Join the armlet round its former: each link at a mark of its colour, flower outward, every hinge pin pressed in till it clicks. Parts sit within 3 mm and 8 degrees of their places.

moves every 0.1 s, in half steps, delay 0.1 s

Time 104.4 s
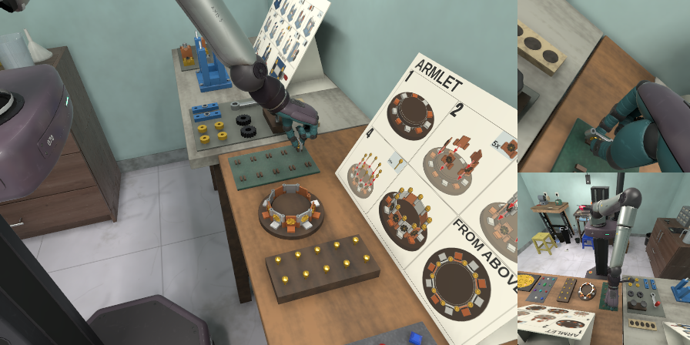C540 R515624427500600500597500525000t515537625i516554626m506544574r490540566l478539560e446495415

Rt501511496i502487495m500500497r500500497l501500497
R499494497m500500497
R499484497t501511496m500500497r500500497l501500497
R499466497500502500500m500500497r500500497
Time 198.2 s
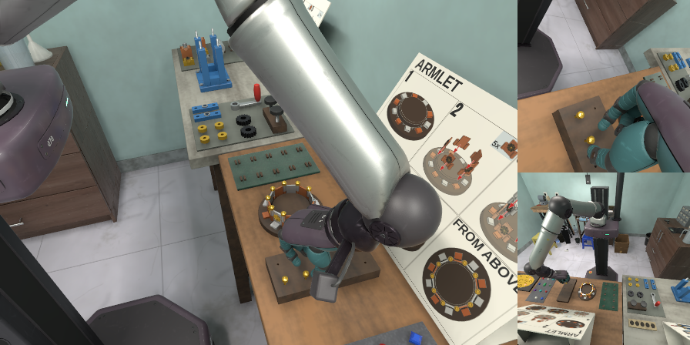C540 R509619332506599509423499564011t515528625i515565626m506544574r490540566l478539560e480503344

R497520501
R497516501
hold
R498506499t500507500i501494500
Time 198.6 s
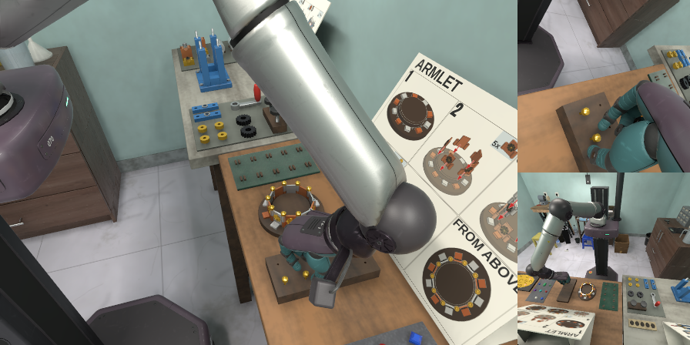C540 R509622332507599508423500564011t515528625i515565626m506544574r490540566l478539560e481504344

hold
Rt500507500i501494500
Rt500506500i501494500
Rt499506499i500494500
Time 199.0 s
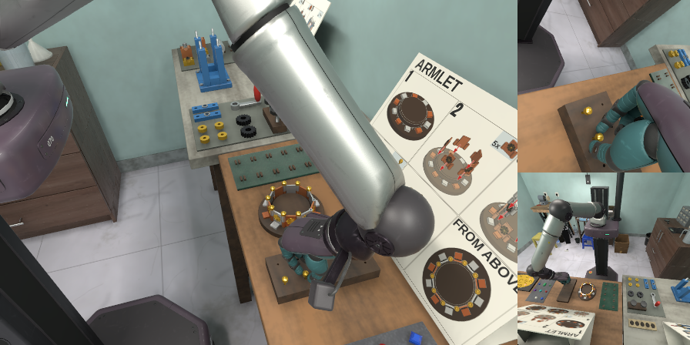C540 R509623332507599508423500564001t515535625i516559626m506544574r490540566l478539560e481505344

Rt500505498i500496498
Rt501510496i502491496m500500498r500500498l501500498
Rt502515494i503486494m500500497r500500497
R498496499m500500497l501500497
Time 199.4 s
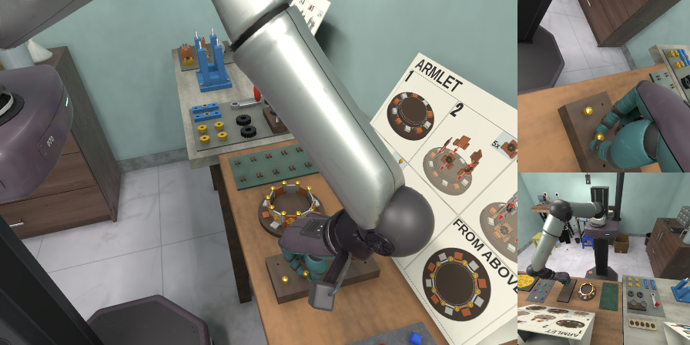C540 R509623332507599508423500564000t515537624i516557626m506544573r490540565l479539559e481505344

R497490501i502486495m500500497r500500497
R497478501m500500497r500500497l501500498
R499454504i501485494m500500497r500500497l500500498
R499430508m500500497r500500497l500500498
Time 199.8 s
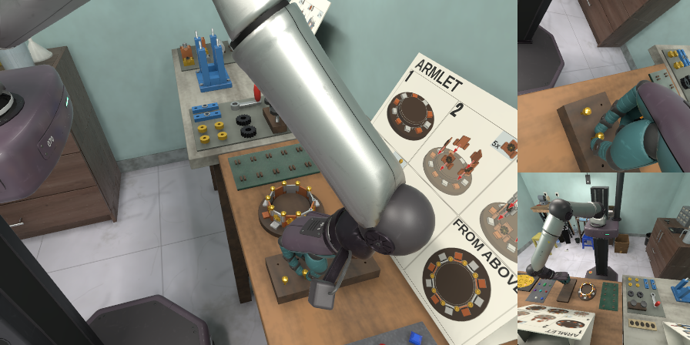C540 R509621332507599508423500564000t515538624i517557626m506544569r490540562l479539556e480502344

R503420529
R505424556t502514495m500500497r500501497l500501498e478440532
R510446592
R514468622m500500497r500501498l500501498
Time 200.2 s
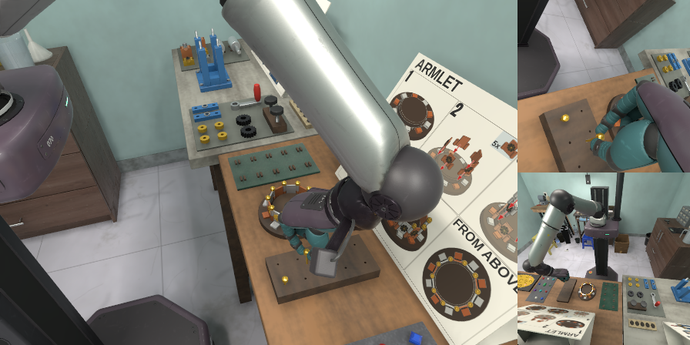C540 R510609338507599508423501564000t515537624i516557625m506544565r490540558l479540553e477493349

R517486636
R516496638
R511504612m500501499r500501499l500501499
R508512583
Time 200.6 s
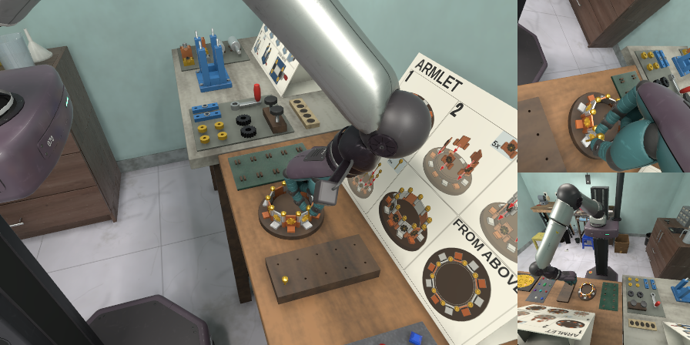C540 R513607359507599508423501564000t515537624i516557625m506544563r490541557l478541552e476492360

R505516547
R502514522r500502499
hold
R497504501
